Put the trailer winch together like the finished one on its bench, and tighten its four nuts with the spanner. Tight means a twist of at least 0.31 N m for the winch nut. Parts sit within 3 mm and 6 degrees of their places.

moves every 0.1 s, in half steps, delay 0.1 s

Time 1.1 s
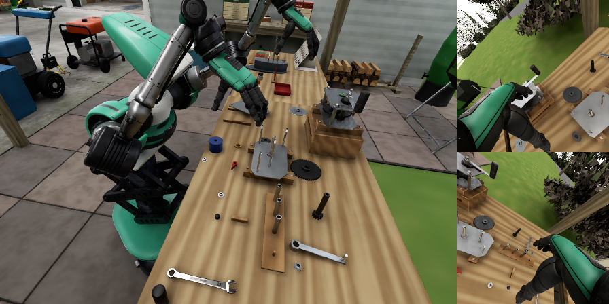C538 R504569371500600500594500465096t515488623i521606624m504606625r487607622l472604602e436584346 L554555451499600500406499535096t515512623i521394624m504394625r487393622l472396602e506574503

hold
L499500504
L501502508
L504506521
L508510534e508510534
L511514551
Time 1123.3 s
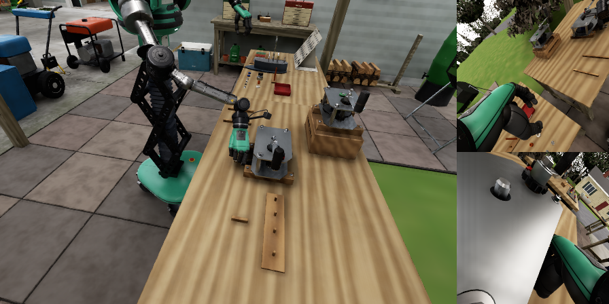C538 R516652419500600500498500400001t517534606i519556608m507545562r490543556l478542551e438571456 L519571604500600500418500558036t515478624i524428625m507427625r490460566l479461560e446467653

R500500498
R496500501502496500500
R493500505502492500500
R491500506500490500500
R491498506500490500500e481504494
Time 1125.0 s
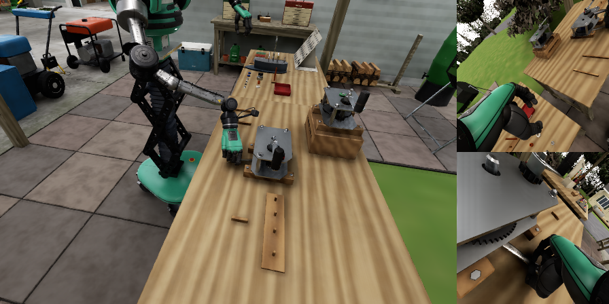C538 R509651419500600501518501402001t518534607i519556608m507545562r490543556l478542551e426569449 L519571604500600500418500558036t515478624i524428625m507427625r490460566l479461560e446467653

R489500496500494500500
R489500496500494500500
R489498496500494500500
R489500496500494500500
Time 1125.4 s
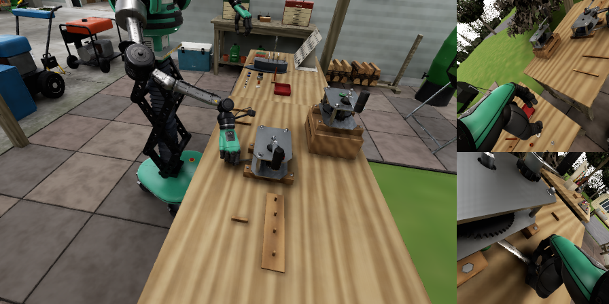C538 R507651418500600500522500402001t518534607i519556608m507545562r490543556l478542551e423568447 L519571604500600500418500558036t515478624i524428625m507427625r490460566l479461560e446467653

R489500496500494500500
R489500496500494500500
R489500496500494500500
R489500496500494500500
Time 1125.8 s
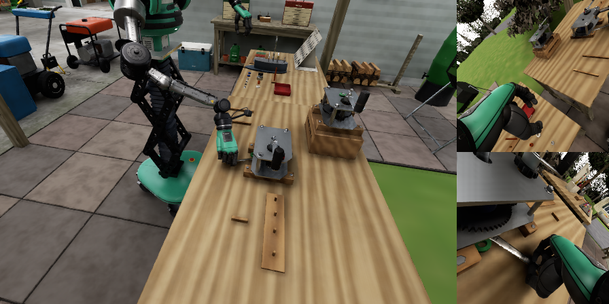C538 R504652417500600501526500404001t517534607i519556608m507545562r490543556l478542551e420567445 L519571604500600500418500558036t515478624i524428625m507427625r490460566l479461560e446467653

R489498496
R488498498500496500500
R488500500500496500500
R488500498500496500500
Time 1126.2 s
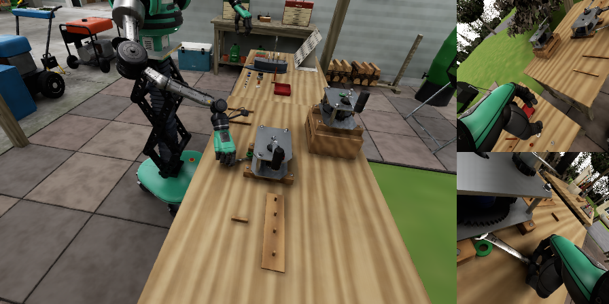C538 R502651416500600500529500404001t517535607i519556608m507545562r490543556l478542551e417565444 L519571604500600500418500558036t515478624i524428625m507427625r490460566l479461560e446467653

R488500498
R488498498500496500500
R488498500
R488500500500496500500
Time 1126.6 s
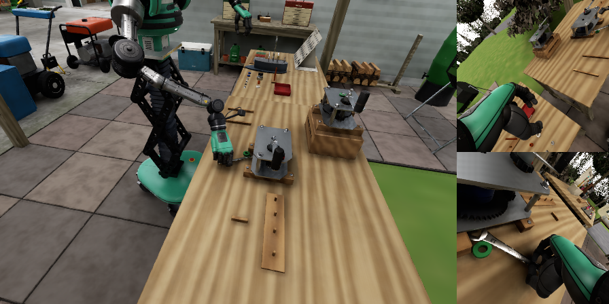C538 R499651416500600500531500405001t517535607i519556608m507545562r490543556l478542551e415564443 L519571604500600500418500558036t515478624i524428625m507427625r490460566l479461560e446467653

R488500500
R488498500500498500500
R488500500
R487500502
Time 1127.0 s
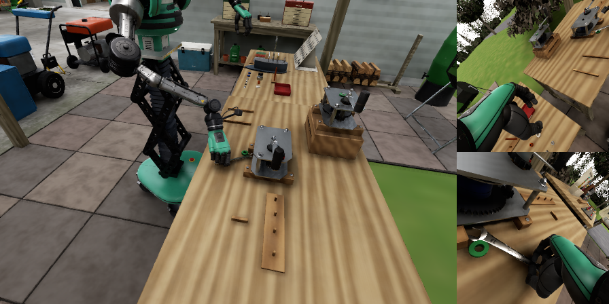C538 R497651416500600500533500405001t517535607i519556608m507545562r490543556l478542551e413563442 L519571604500600500418500558036t515478624i524428625m507427625r490460566l479461560e446467653

R487500502
R487500502
R487500502
R487500502
